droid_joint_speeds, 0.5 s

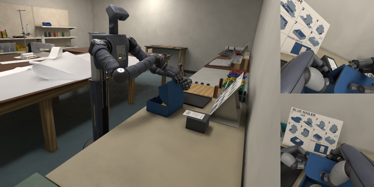R joints 64 28 -69 110 24 -76 91, 590 -10 1010, 25 39 -89, 96 -18 20, 22, tips 16 28 124, 21 65 126, 4 65 125, -12 65 121, -27 64 110. L joints 37 30 -42 81 112 -31 15, 622 34 975, -9 -98 -17, -100 9 -1, 0, tips 13 -31 124, 20 -45 124, 4 -47 125, -12 -52 120, -28 -51 109. Torso joints 709. Base. Camera 890 -1236 1347, -41 85 -34, 90 44 3

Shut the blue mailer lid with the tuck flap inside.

[0.05, -0.02, 0.11, -0.08, 0.33, -0.05, -0.08, 0.74, 0.002, -0.005, 0.000, 0.001, 0.010, 0.001, 0.000, 0.004, -0.002, 0.000, 0.005, 0.000, 0.000, 0.005, 0.000, 0.01, -0.03, 0.03, -0.07, 0.05, -0.10, -0.08, 0.99, -0.014, 0.085, 0.040, 0.004, -0.036, 0.019, -0.004, -0.034, 0.020, 0.001, -0.005, 0.000, -0.001, -0.007, 0.001, 0.000, 0.000, 0.000, 0.000]
